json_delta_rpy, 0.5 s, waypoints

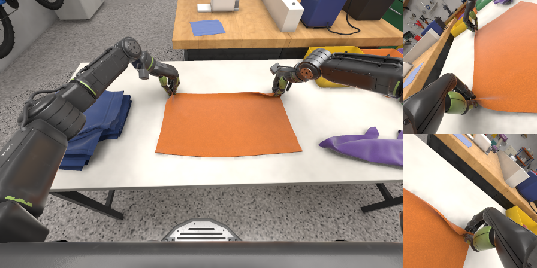R 636 -311 28, -1 0 -100, 100 -1 -1, 2, tips 17 40 123, 21 58 126, 4 56 125, -13 52 121, -28 54 109. L 644 120 28, 1 -3 -100, -41 91 -4, 0, tips 18 -37 126, 22 -53 126, 5 -50 125, -13 -47 122, -28 -49 109. Base. Head 0 55. Camera 96 -1 508, 57 0 -82, 0 -100 0

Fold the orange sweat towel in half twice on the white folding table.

{"right": {"position": {"x": 1.6, "y": 0.6, "z": -2.7}, "rotation": {"roll": 0.0, "pitch": -0.3, "yaw": -0.1}, "grip": 0.00, "thumb": {"thumb_x": -0.2, "thumb_y": 13.3, "thumb_z": -5.3}, "index": {"index_x": -0.7, "index_y": -8.9, "index_z": -3.4}, "middle": {"middle_x": 0.4, "middle_y": -3.2, "middle_z": -1.2}, "ring": {"ring_x": 0.0, "ring_y": 0.8, "ring_z": 0.0}, "little": {"little_x": 0.1, "little_y": 0.9, "little_z": 0.0}}, "left": {"position": {"x": 0.5, "y": 0.4, "z": -2.4}, "rotation": {"roll": 0.1, "pitch": -0.2, "yaw": 0.0}, "thumb": {"thumb_x": -2.0, "thumb_y": -21.4, "thumb_z": -7.0}, "index": {"index_x": -1.5, "index_y": 12.2, "index_z": -4.1}, "middle": {"middle_x": 0.1, "middle_y": 3.2, "middle_z": -1.7}, "ring": {"ring_x": 0.0, "ring_y": 0.7, "ring_z": -0.1}, "little": {"little_x": 0.6, "little_y": 0.3, "little_z": 0.0}}, "base": {"forward": -0.1, "left": 0.4, "turn_left": 0.0}, "head": {"pan": -0.4, "tilt": 0.0}}
